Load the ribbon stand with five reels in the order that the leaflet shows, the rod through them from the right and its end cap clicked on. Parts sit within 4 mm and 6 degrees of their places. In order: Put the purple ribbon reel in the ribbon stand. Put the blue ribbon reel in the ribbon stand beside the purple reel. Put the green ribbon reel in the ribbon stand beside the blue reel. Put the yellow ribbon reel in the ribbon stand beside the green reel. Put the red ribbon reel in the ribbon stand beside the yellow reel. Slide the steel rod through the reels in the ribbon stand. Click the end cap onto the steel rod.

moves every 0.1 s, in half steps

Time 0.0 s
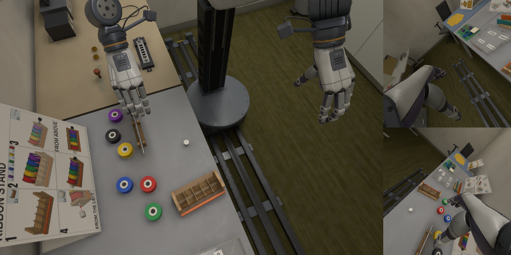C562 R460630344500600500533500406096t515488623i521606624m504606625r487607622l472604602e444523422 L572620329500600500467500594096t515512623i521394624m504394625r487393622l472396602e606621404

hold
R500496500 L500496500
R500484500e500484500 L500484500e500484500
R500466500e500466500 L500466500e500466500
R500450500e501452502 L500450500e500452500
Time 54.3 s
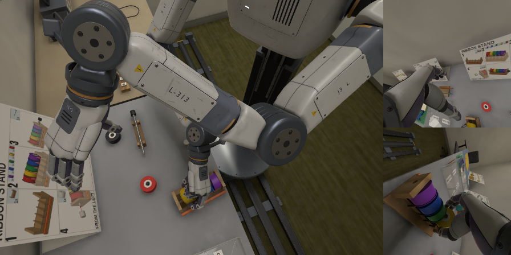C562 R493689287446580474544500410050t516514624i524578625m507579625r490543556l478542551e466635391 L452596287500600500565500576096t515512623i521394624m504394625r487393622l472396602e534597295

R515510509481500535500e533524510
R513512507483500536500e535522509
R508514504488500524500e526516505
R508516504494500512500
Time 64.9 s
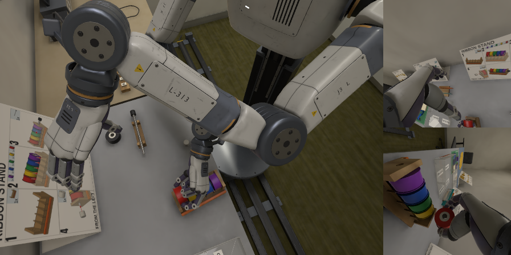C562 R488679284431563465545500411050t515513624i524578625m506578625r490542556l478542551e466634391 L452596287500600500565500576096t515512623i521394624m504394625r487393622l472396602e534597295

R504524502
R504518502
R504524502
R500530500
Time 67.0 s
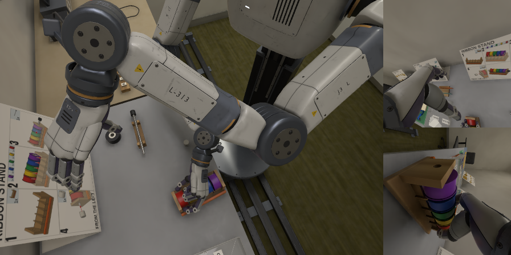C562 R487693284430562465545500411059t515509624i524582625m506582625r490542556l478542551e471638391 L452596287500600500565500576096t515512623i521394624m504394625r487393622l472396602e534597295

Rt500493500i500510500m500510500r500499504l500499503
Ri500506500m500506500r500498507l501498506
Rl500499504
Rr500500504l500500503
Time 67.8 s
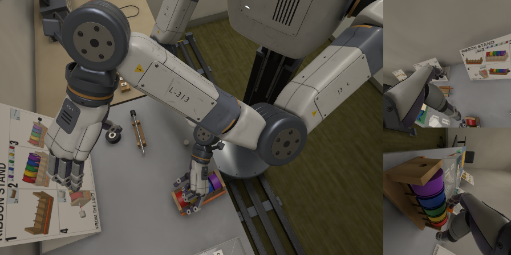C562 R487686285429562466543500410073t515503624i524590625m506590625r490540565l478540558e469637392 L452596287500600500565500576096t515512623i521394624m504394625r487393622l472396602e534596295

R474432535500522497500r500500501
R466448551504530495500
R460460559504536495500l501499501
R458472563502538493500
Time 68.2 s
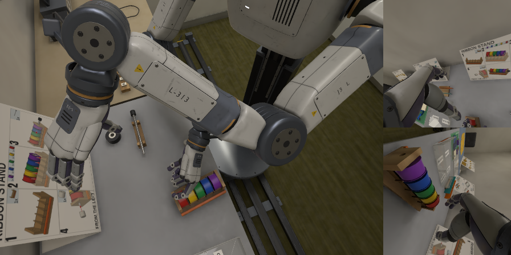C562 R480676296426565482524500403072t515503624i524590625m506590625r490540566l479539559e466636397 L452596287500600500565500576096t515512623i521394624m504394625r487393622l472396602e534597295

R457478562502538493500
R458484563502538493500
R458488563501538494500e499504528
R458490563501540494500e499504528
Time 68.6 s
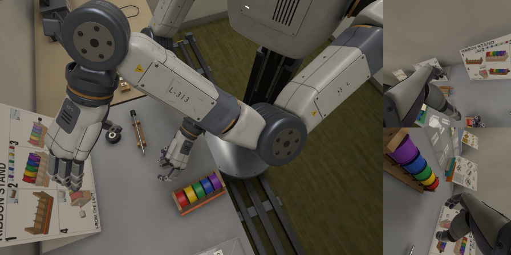C562 R472673309428569501498500400072t515503624i524590625m506590625r490540566l479539560e465638404 L452596287500600500565500576096t515512623i521394624m504394625r487393622l472396602e534597295

R458492563501540494500e499504528
R461496563499538493500
R458496563498538494500
R456498564498538494500
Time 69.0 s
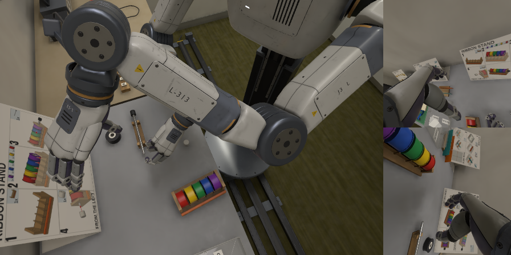C562 R463672322434573519472499404072t515503624i524590625m506590625r490540566l479539560e465639411 L452596287500600500565500576096t515512623i521394624m504394625r487393622l472396602e534597295

R458500563498538494500
R458504563498538494500
R456508564498538494500e497500532
R456510564498538494500e496498534
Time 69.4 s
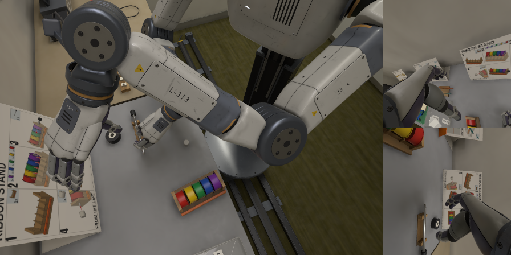C562 R455673336444576533448500414072t515503624i524590625m506590625r490540566l479539560e465639418 L452596287500600500565500576096t515512623i521394624m504394625r487393622l472396602e534597295

R456512564498538494500e499498534
R456514564496538495500e503498536
R458516563496536495500e501498537
R457518566496536495500e501498537
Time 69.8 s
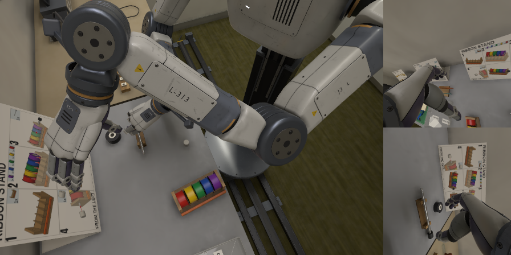C562 R447676349457579544428500430072t515503624i524590625m506590625r490540566l479539560e465639425 L452596287500600500565500576096t515512623i521394624m504394625r487393622l472396602e534596295

R456520564495538496500e502496539
R455524566495538496500e504496538
R456528564495536496500e505496536
R456534564495536496500e505498536
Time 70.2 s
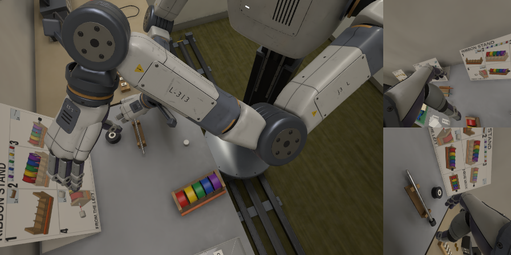C562 R439681363472582550413500451072t515503624i524590625m506590625r490540566l479539560e466638433 L452596287500600500565500576096t515512623i521394624m504394625r487393622l472396602e534597295

R458538560495534496500e506496531
R468532547496528498500
R479522532497518500500
R489512516
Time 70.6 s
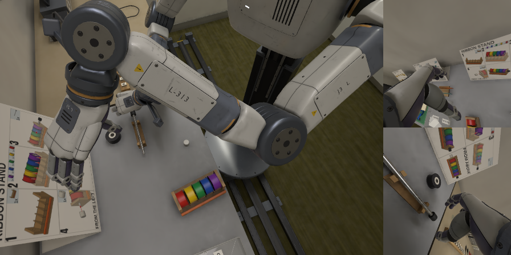C562 R433687371482584552406500467072t515503624i524590625m506590625r490540566l479539560e467638438 L452596288500600500565500576096t515512623i521394624m504394625r487393622l472396602e534596295

R496504505500502500500
hold
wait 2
R500516500t500512500i500488500m500488500
R499534498
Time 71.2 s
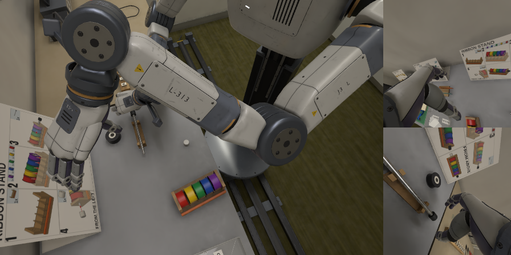C562 R433688372482584552406500467068t515505624i524588626m506588625r490540566l479539560e468638438 L452596287500600500565500576096t515512623i521394624m504394625r487393622l472396602e534596295

R502544499t500511500i500489500m500488500
R500542500t500501500i499499500m500499500
R500534500498500501500t500506499i499497499m500497499r500500498l500500498
R500526500t500503500i500497500m500498500r500500499l500501500
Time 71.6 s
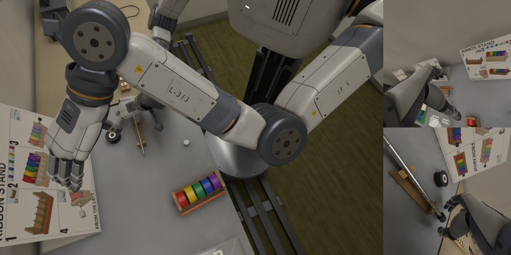C562 R433696372482584552406500467049t515515624i523579625m506578625r490540566l479539559e470639437 L452596287500600500565500576096t515512623i521394624m504394625r487393622l472396602e534596295

R500514500t500499500i500499500m500499500r500500501l500501500
Rt500504500i500497500m500497500r500501500
Rt500499500i500499500m500499500r500500501l500499500
Rt500506500i500497500m500497500r500500499l500499499
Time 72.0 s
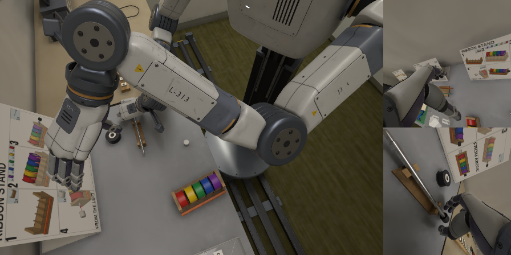C562 R433698372482584552406500467041t515519624i523575625m506575625r490541566l479540559e470640437 L452596287500600500565500576096t515512623i521394624m504394625r487393622l472396602e534596295

R500500500t500499500i500501500m500501500r500499500l500499500
Rt500511500i500489500m500489500
Rt500511500i500488500m500488500l500500501
Rt500511500i500488500m500488500
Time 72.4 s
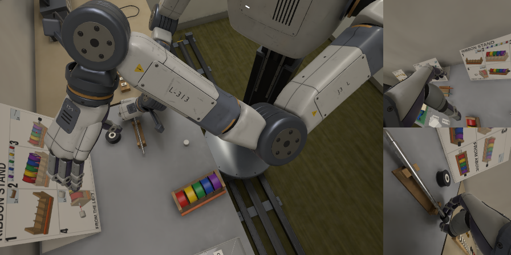C562 R433698372482584552406500467022t515528624i524565625m506565625r490540566l479539560e470640437 L452596287500600500565500576096t515512623i521394624m504394625r487393622l472396602e534596295

Rt500510500
Rt500498500i500497500m500499500
Rt501513496i499493498m500493497r500501499l500501499
Rt503527488i498486494m499486493r500500497l501500497
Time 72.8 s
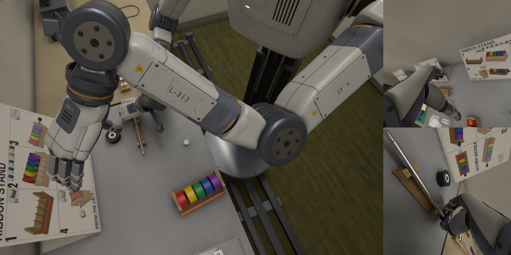C562 R433698372482584552406500467017t515530624i524562626m506562625r490540565l479539559e470640437 L452596287500600500565500576096t515512623i521394624m504394625r487393622l472396602e534596295

Rt505538481i497481492m499482491
Rr500500497l501500497
Rt504537482i497480492m499482491r500500497l501500497
Rt504536482m498481491r500500497
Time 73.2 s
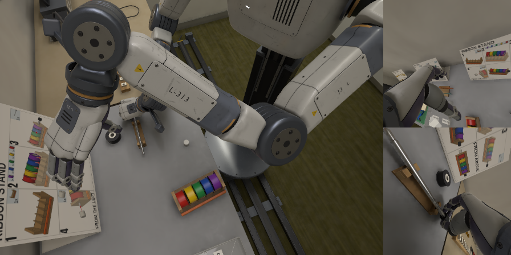C562 R433698372482584552406500467014t516532624i525561625m507562625r490540561l480539555e470640437 L452596287500600500565500576096t515512623i521394624m504394625r487393622l472396602e534596295

Ri496480492r500500497l500500498
Rr500501497l500500498
Rm501483492l502498503
hold
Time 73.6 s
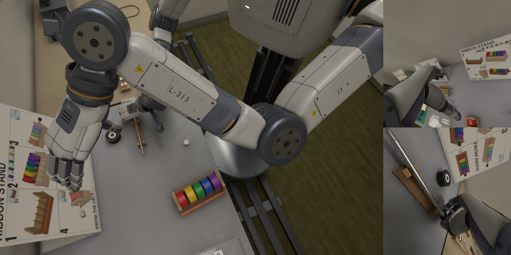C562 R433698372482584552406500467014t515532624i525561625m503560624r490541559l480538555e470640437 L452596287500600500565500576096t515512623i521394624m504394625r487393622l472396602e534596295

Rr500500499
Rl502498504
hold
Rm502484492
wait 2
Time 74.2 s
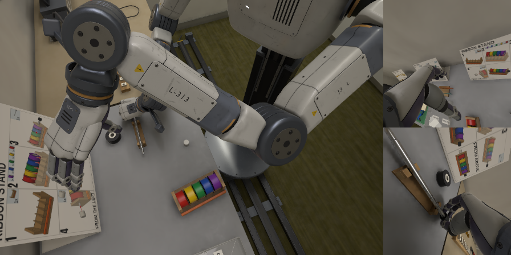C562 R433698372481584552406500467014t516532624i525561625m504560624r491540558l481535560e470640437 L452596287500600500565500576096t515512623i521394624m504394625r487393622l472396602e534596295

hold
hold
R499470498
R499440498
R497414500e475482510
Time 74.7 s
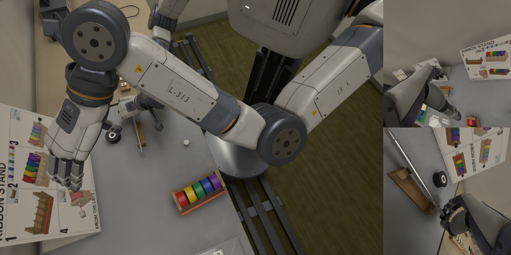C562 R433693371481584552406499467014t516532624i525561625m504560624r491540558l481535560e469639437 L452596287500600500565500576096t515512623i521394624m504394625r487393622l472396602e534596295

R501408502e472482506
R500408500e474484502
R502416499e479488496
R500436500e484490495
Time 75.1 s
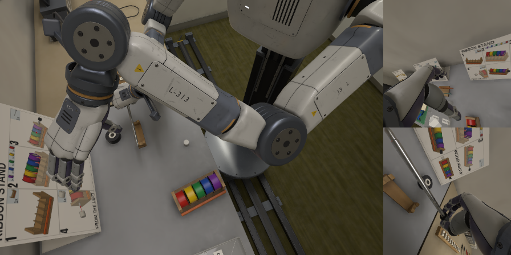C562 R433675371481584551406499467014t516532624i525561625m504560624r491540558l481535560e464636438 L452596287500600500565500576096t515512623i521394624m504394625r487393622l472396602e534597295

R501458502e489492496
R500480500
hold
hold
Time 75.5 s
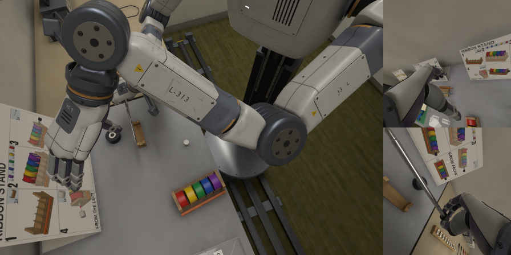C562 R433669372481584552406500467014t516532624i525561625m504560624r491540558l481535560e463635438 L452596287500600500565500576096t515512623i521394624m504394625r487393622l472396602e534596295

hold
hold
B502503496
B504507491
B506511486
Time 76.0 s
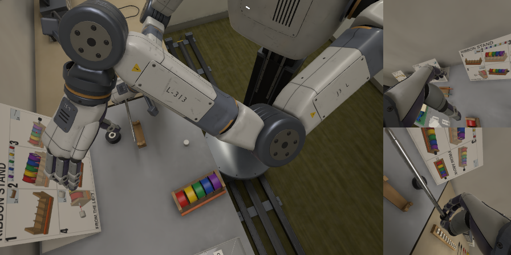C562 R433670372482584552405500468014t516532624i525561625m504560624r491540558l481535560e464635438 L451596288500600500566500575096t515512623i521394624m504394625r487393622l472396602e534597294

B509515482
B511520478
B513524474
B515528469
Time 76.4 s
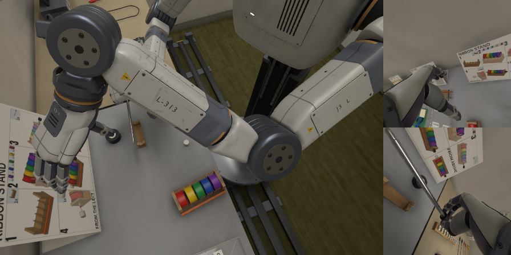C562 R435669372486584553403500475014t516532624i525561625m504560624r491540558l481535560e469635436 L447596286500600500571500570096t515512623i521394624m504394625r487393622l472396602e530597288

B516532464
B517537460
B518542457
B518547454
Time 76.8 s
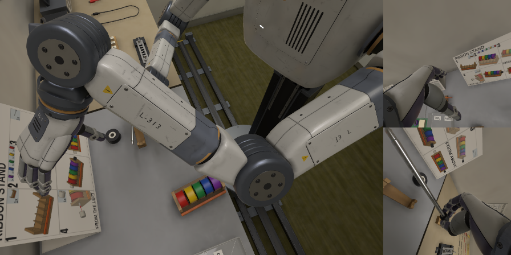C562 R440670371492584554401500486014t516532624i525561625m504560624r491540558l481535560e481635431 L442596285500600500579500562096t515512623i521394624m504394625r487393622l472396602e525596277

B518551451
B518555448
B517559445
B515564442
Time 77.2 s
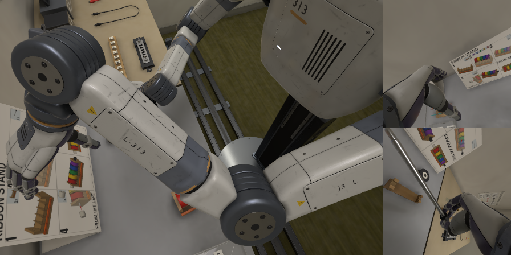C562 R450670368500584555400500501014t516532624i525561625m504560624r491540558l481535560e499635422 L439596283500600500587500549096t515512623i521394624m504394625r487393622l472396602e520596263

B513568440
B511572438
B509575437
B505577435
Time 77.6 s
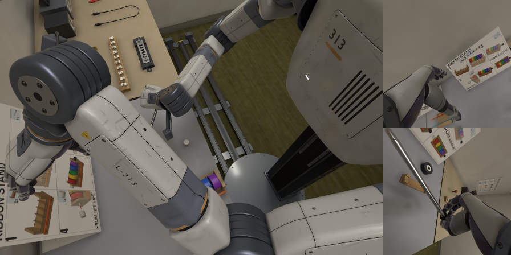C562 R467670363510584554402500519014t516532624i525561625m504560624r491540558l481535560e523635407 L441596281500600500594500533096t515512623i521394624m504394625r487393622l472396602e516596248

B501577435
B498578435
B495579434
B490578435
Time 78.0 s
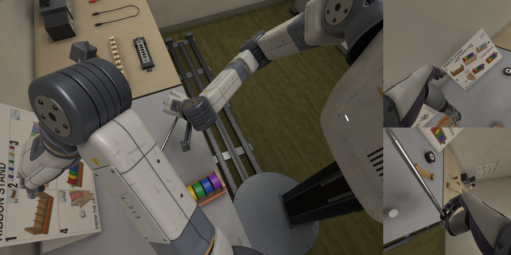C562 R489670355520584551407500537014t516532624i525561625m504560624r491540558l481535560e551635388 L447596280500600500599500514096t515512623i521394624m504394625r487393622l472396602e514596233

B487576435
B484574436
B481571437
B478568439
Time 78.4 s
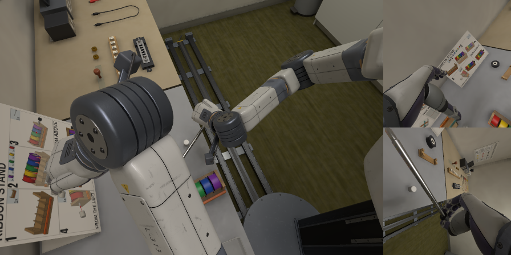C562 R513670346529584546415500553014t516532624i525561625m504560624r491540558l481535560e581635366 L459596279500600500600500496096t515512623i521394624m504394625r487393622l472396602e516596220

B476565440
B474561442
B474555445
B473552447
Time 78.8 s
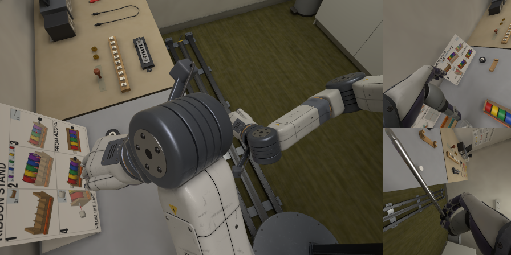C562 R538669336536584541425500567014t516532624i525561625m504560624r491540558l481535560e608635344 L474596278500600500598500480096t515512623i521394624m504394625r487393622l472396602e520596211

B473547450
B474541455
B476536458
B476533461
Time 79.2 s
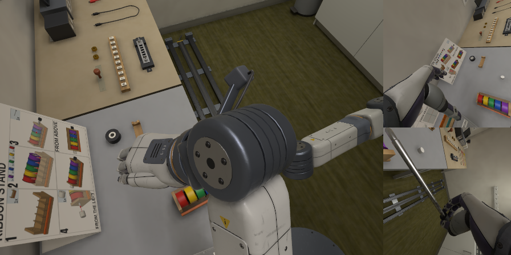C562 R559669327541584536435500576014t516532624i525561625m504560624r491540558l481535560e630635326 L488596279500600500595500467096t515512623i521394624m504394625r487393622l472396602e524596205

B478528465
B481524470
B483520473
B485516478
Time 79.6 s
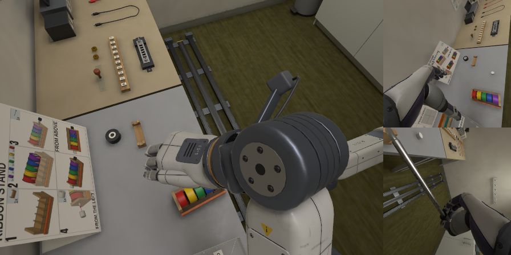C562 R573669321544584533441500581014t516532624i525561625m504560624r491540558l481535560e644635313 L498596279500600500591500459096t515512623i521394624m504394625r487393622l472396602e528596202

B489513482
B492509487
B494505492
B497502496
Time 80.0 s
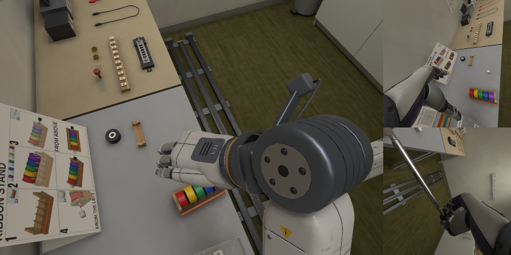C562 R579669318545584531444500583014t516532624i525561625m504560624r491540558l481535560e651635307 L502596279500600500590500456096t515512623i521394624m504394625r487393622l472396602e530597201

hold
hold
hold
hold
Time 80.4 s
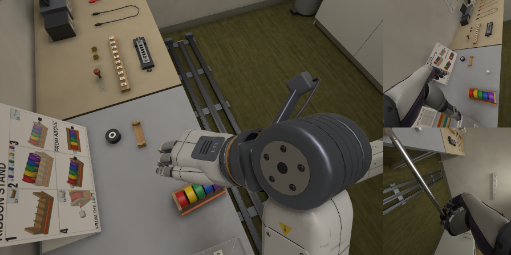C562 R579670319545584531444500583014t516532624i525561625m504560624r491540558l481535560e651635307 L502596279500600500590500456096t515512623i521394624m504394625r487393622l472396602e530597201

hold
hold
hold
hold
R486522508498504501500
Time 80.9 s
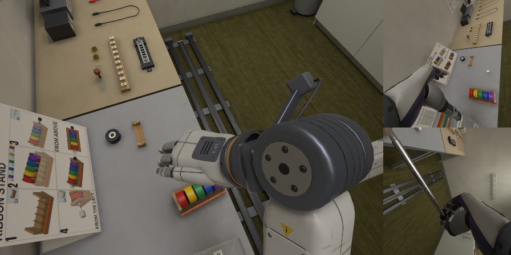C562 R579670319545584531444500583014t516532624i525561625m504560624r491540558l481535560e651635307 L502596279500600500590500456096t515512623i521394624m504394625r487393622l472396602e530597201

R471546515498508504500
R459566522496512505500
R457574523496514508500
R462572522496512508500
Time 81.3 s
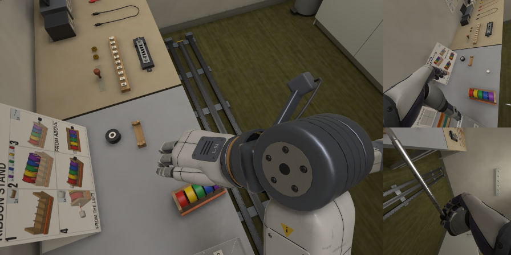C562 R572681322545585526451500587014t516532624i525561625m504560624r491540558l481535560e645638302 L502596279500600500590500456096t515512623i521394624m504394625r487393622l472396602e530597201

R468566517498508507500
R480548510498506504500
R489530506
R497514502
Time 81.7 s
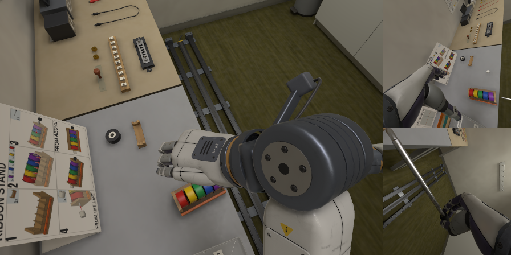C562 R568692325545587522455500589014t516532624i525561625m504560624r491540558l481535560e640640299 L502596279500600500590500456096t515512623i521394624m504394625r487393622l472396602e530597201

hold
R499500498500500503500
hold
hold
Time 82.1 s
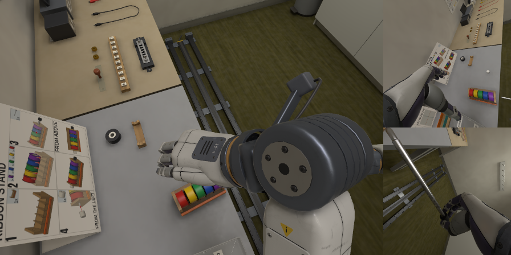C562 R567692325544587522455500589014t516532624i525561625m504560624r491540558l481535560e640640299 L503596279500600500590500456096t515512623i521394624m504394625r487393622l472396602e530597201

R496500498502498496500
R492500496504498492500
R488500494504496492500
R489502496504498492500
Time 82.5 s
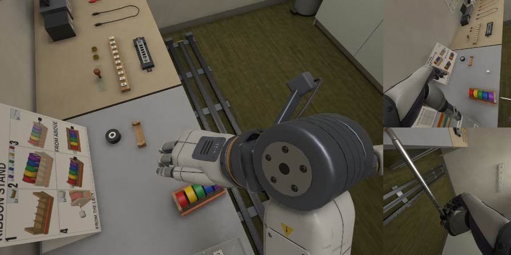C562 R566693324547585524454500589014t516532624i525561625m504560624r491540558l481535560e638641298 L503596279500600500590500456096t515512623i521394624m504394625r487393622l472396602e530597201

R491500495
R489500493
R487500493
R484500492
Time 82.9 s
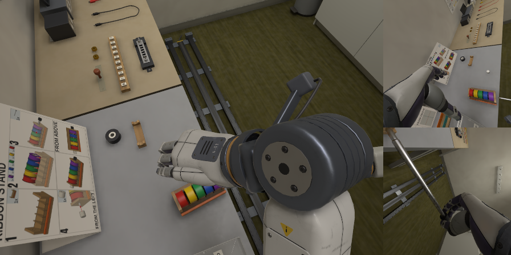C562 R564693323549584526453500588014t516532624i525561625m504560624r491540558l481535560e635641297 L503596279500600500590500456096t515512623i521394624m504394625r487393622l472396602e530597201

R483500491
R483498491
R481498489
R480498490e479496499
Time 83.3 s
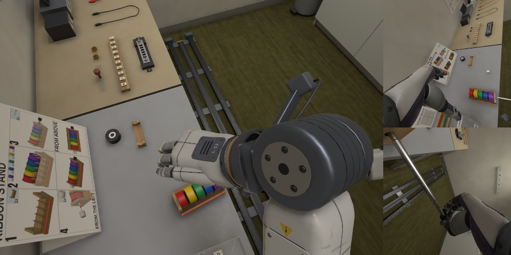C562 R561693322549584526453500589014t516532624i525561625m504560624r491540558l481535560e631641295 L502596279500600500590500456096t515512623i521394624m504394625r487393622l472396602e530597201

R479500489
R480500490
R487500493
R493498498
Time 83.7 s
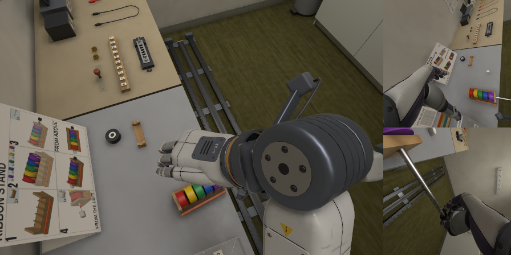C562 R557693320549583526453500588014t516532624i525561625m504560624r491540558l481535560e627641295 L502596279500600500590500456096t515512623i521394624m504394625r487393622l472396602e530596201

hold
hold
hold
R487500493
R473500485
